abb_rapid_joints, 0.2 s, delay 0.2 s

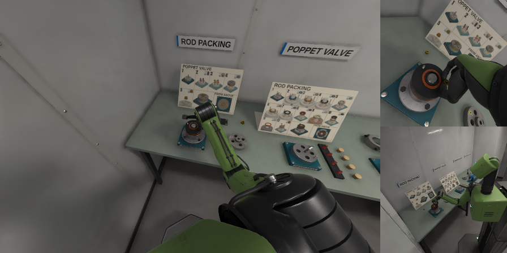R joints 19 19 116 -102 30, 524 -287 109, 0 0 -100, 85 -52 0, 3, tips 16 33 107, 21 58 109, 7 44 72, -10 41 64. Torso joints 735. Base. Head -26 49. Camera 120 -32 638, 59 -29 -75, -44 -90 0
MoveAbsJ [18.5,18.6,115.5,-101.8,30.5], vmax, fine, tool0;
g_MoveTo 2.7;
Set_thumb [16.1,33.5,107.2];
Set_index [21.4,57.8,108.8];
Set_middle [6.6,44.5,72.0];
Set_ring [-10.1,41.2,63.8];
Set_torso [735.2];
Set_base [0.0,0.0,0.0];
Set_head [-25.9,48.7];

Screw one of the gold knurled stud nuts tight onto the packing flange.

MoveAbsJ [18.3,19.2,115.4,-101.6,31.1], vmax, fine, tool0;
g_MoveTo 7.7;
Set_thumb [20.2,30.2,106.7];
Set_index [17.7,64.0,109.0];
Set_middle [6.6,44.5,71.2];
Set_ring [-10.0,41.2,63.9];
Set_base [0.1,0.0,0.0];
